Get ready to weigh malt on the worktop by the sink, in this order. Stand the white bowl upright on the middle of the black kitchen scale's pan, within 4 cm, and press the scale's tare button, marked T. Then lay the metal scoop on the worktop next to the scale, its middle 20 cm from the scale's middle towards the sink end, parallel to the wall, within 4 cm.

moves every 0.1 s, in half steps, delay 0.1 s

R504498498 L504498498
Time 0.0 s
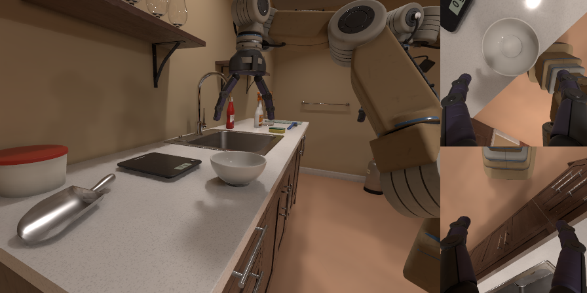C513 R611511397501600500406500466126t500426646i500574647e675466384 L516511384500600500594500534126t500575646i500426647e566469363

Lt500502499i500498499
Lt500510494i500490495
Lt500519488i500480489
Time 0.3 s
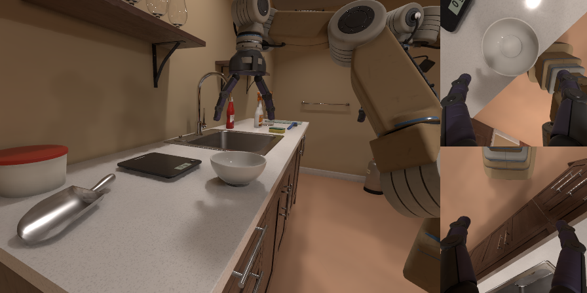C513 R611511397501600500406500466126t500426646i500574647e675466384 L516511384500600500594500534126t500576645i500425646e566469363

Lt500523483i500476484
Lt500519485i500480486
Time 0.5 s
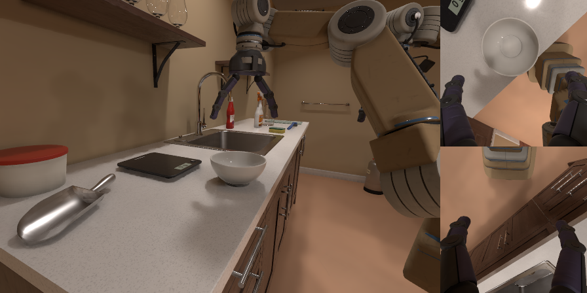C513 R611511397501600500406500466126t500426646i500574647e675466384 L516511384500600500594500534126t500588638i500413640e566469363

Lt500510491
Lt500503497i500495496
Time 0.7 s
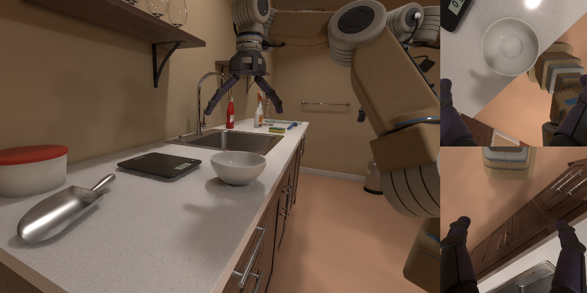C513 R611511397501600500406500466126t500426646i500574647e675466384 L516511384500600500594500534126t500601628i500401631e566469363

hold
hold
L502502499496504500500
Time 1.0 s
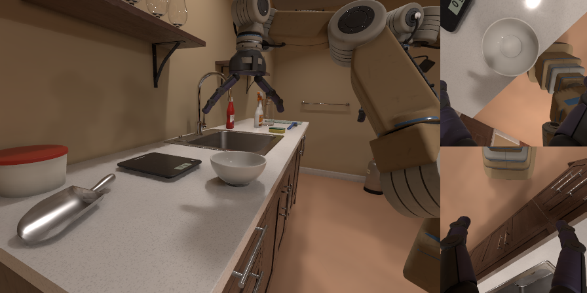C513 R611511397501600500406501466126t500426646i500574647e675466384 L516511384500600500594500534126t500602626i500398629e566469363

L500512500488508498500
L497526503477514497500
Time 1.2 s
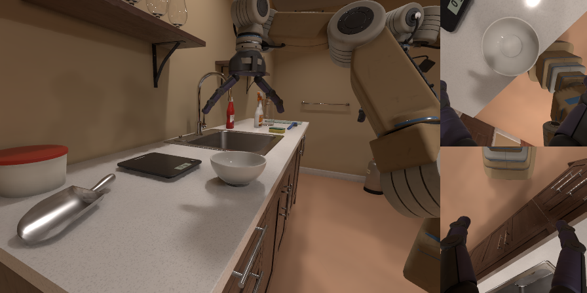C513 R611511397501600500406501466126t500426646i500574647e675466384 L516512384501600498595500532126t500602626i500398629e566469364

L495538504467520495500
L496546506461524495500
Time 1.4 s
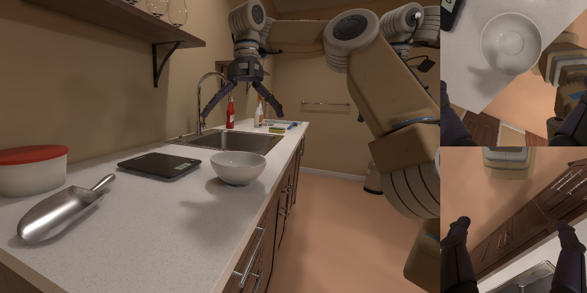C513 R611511397501600500406501466126t500426646i500574647e675466384 L515515384502599488596501527126t500602626i500398629e565472367

L496550506456528495500
L496550506456528495500
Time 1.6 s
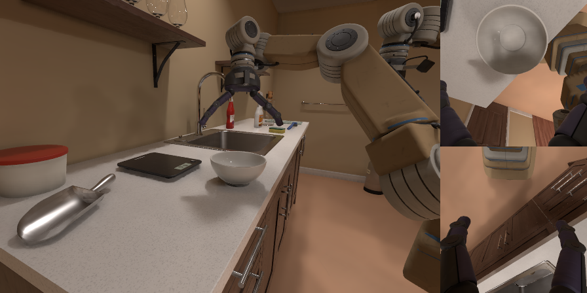C513 R611511397501600500406501466126t500426646i500574647e675466384 L514520385502596473598502517126t500602626i500398629e565476372

L498544505461526495500
L499536503468522496500
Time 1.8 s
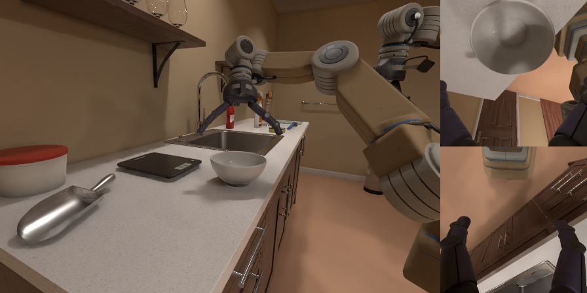C513 R611511398501600500406501466126t500426646i500574647e675466384 L513526385501591458600502507126t500602626i500398629e566483378

L500526500477516497500
L500514500487508499500e499520513
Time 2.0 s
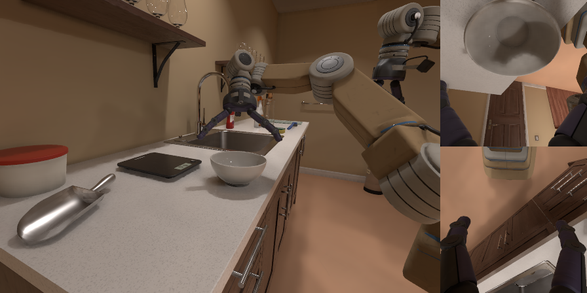C513 R611511397501600500406501466126t500426646i500574647e675466384 L513529385499585448600501499126t500602626i500398629e567488382

hold
hold
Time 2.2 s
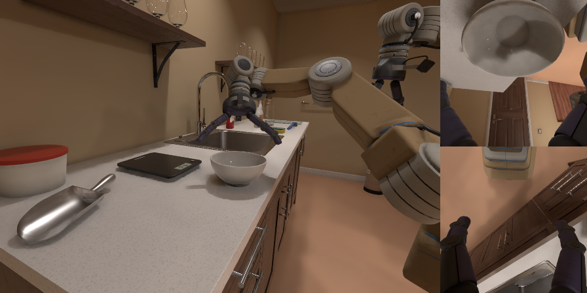C513 R611511397501600500406501466126t500426646i500574647e675466384 L513531385498583444600500497126t500602626i500398629e567490384

hold
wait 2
L507494497
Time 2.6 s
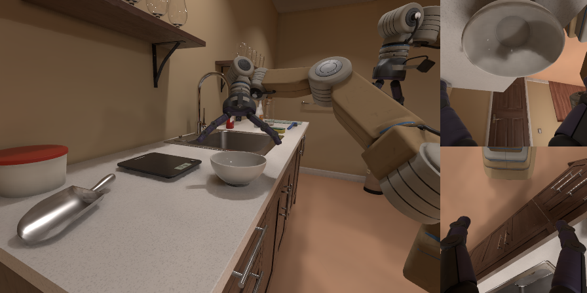C513 R611511397501600500406501466126t500426646i500574647e675465384 L513531385498583445600501497126t500602626i500398629e567490384

hold
hold
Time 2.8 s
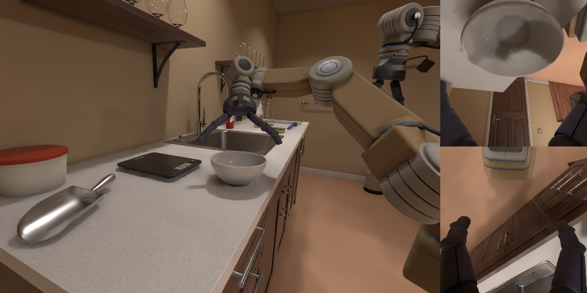C513 R611511397501600500406501466126t500426646i500574647e675465384 L513530385498583445600501497126t500602626i500398629e567489383

hold
L503510497499500498500t500495504i500505503
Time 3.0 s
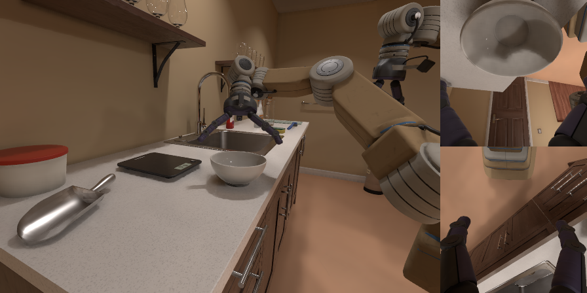C513 R611511397501600500406500466126t500426646i500574647e675465384 L513530385498583445600501497126t500602626i500398629e568489383

L503524497i500508506e491520510
L503538497i500504502e490524513
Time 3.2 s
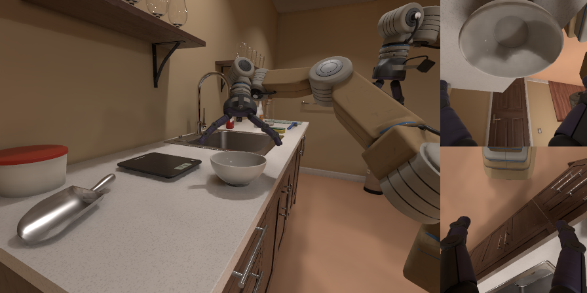C513 R611511397501600500406500466126t500426646i500574647e675465384 L513532385499583444600500497126t500599628i500401631e567490384

L504544498t500492505i500513508
L504538498t500499500i500499499
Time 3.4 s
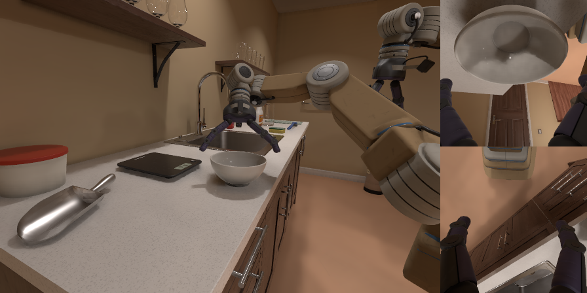C513 R611511397501600500406501466126t500426646i500574647e675466384 L513537385499583444600500497126t500597630i500404633e567492385

L504526498t500501499
L504514498
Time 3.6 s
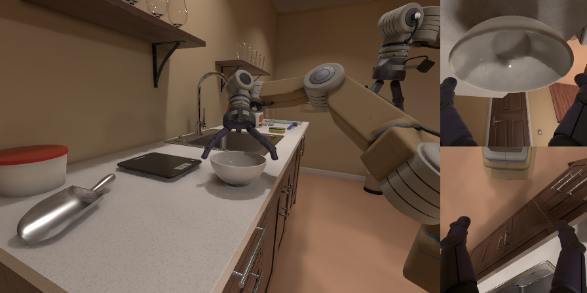C513 R611511397501600500406501466126t500426646i500574647e675465384 L513541385499583444600500497126t500594632i500407635e566493385

hold
hold
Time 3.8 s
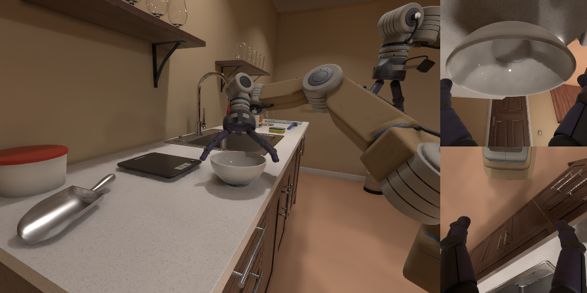C513 R611511397501600500406501466126t500426646i500574647e675465384 L513542385499583444600500497126t500596630i500404633e565493386

Lt500495504i500506503
Lt500489509i500512508
Li500512508
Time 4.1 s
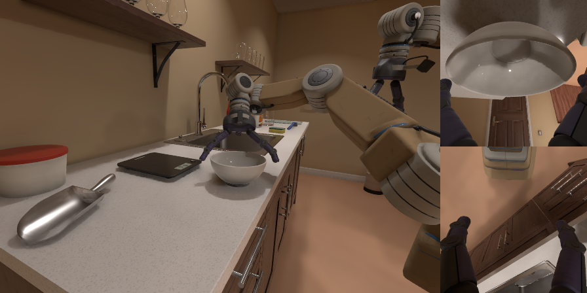C513 R611511397501600500406500466126t500426646i500574647e675465384 L513542385499583444600500497126t500596631i500404633e565494386

Lt500490508i500510507
Lt500489507i500513508
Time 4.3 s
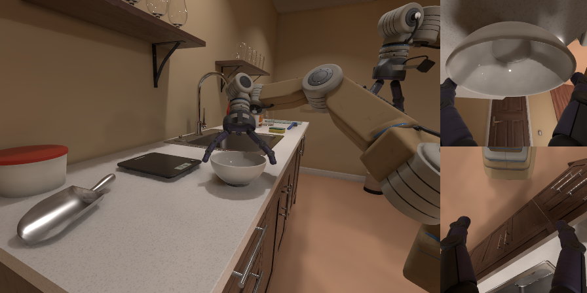C513 R611511397501600500406500466126t500426646i500574647e675465384 L513542385499583444600500497126t500588638i500412638e565494386

Lt500494504i500502501
Lt500495501i500514505
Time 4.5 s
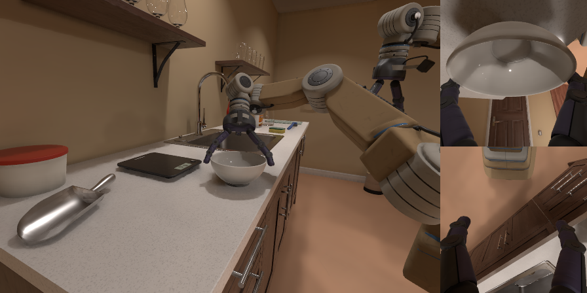C513 R611511397501600500406501466126t500426646i500574647e675465384 L513542385499583444600500497126t500583642i500415641e565493386

Lt500484505i500533509
Lt500472508i500552510
Lt500471508
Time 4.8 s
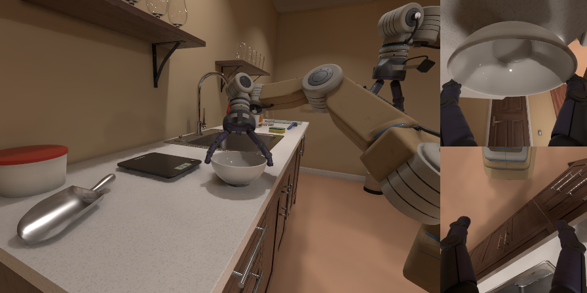C513 R611511397501600500406501466126t500426646i500574647e675465384 L513542385498583444600500497126t500580642i500420642e565493386

L506496498t500470508i500549509
L503486497
L503474497t500472508
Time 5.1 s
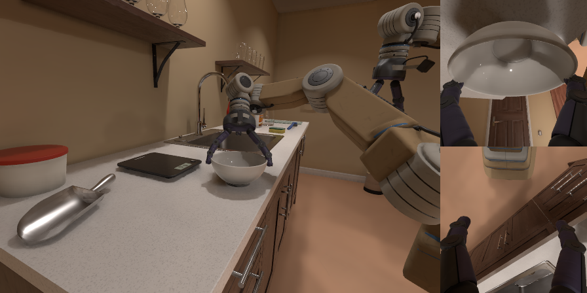C513 R611511397501600500406501466126t500426646i500574647e675465384 L514542385499583444600500497126t500580642i500420642e565493386

L504462498
L504454498
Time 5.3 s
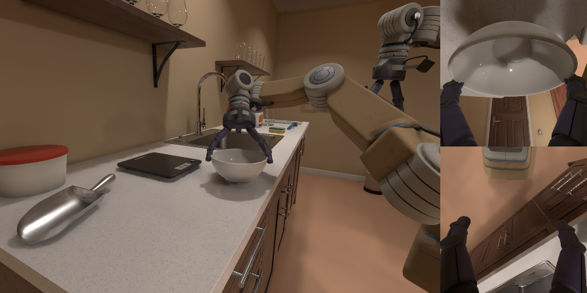C513 R610511397501600500406501466126t500426646i500574647e675465384 L513539385499583444600499497126t500580642i500420642e566493385

L504458498
L504468498
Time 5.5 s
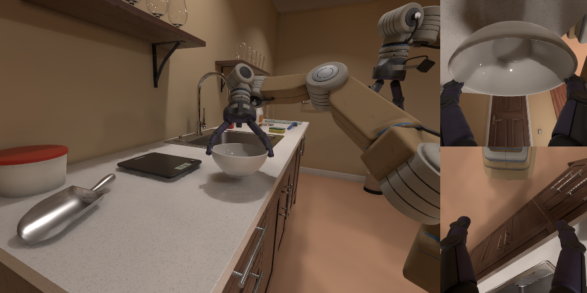C513 R611511397501600500406501466126t500426646i500574647e675465384 L513534385499583444600500497126t500580642i500420642e567492385

L504482498
hold
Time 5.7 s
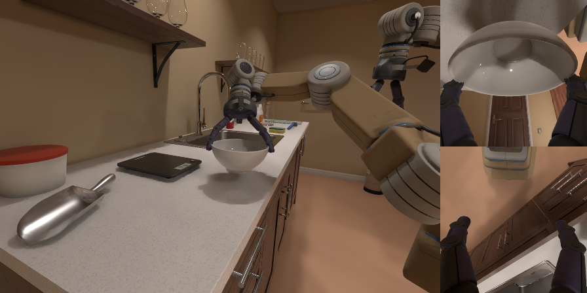C513 R611511397501600500406501466126t500426646i500574647e675465384 L514532385499583444600500497126t500580642i500420642e567492385

hold
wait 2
L488496498500508500500
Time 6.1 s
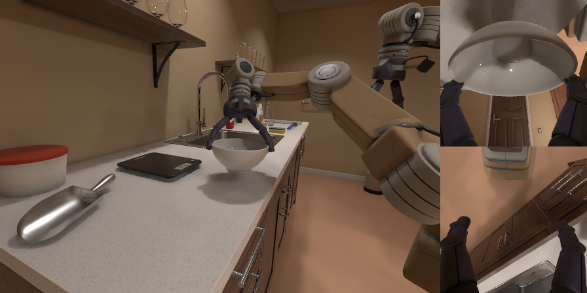C513 R611511397501600500406501466126t500426646i500574647e675465384 L514532385499583444600500497126t500580642i500420642e567492385

L471496499500516500500
L450496500500524500500
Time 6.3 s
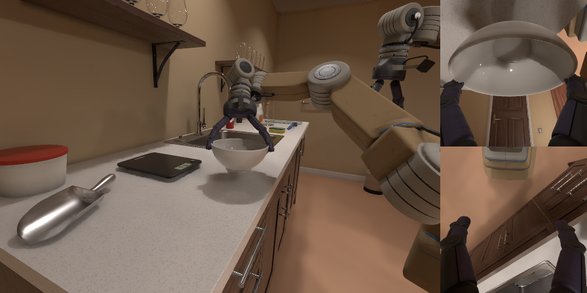C513 R611511397501600500406500466126t500426646i500574647e675465384 L513532385498583444600500495126t500580642i500420642e567492385

L435494500500532500500
L424494500501536502500
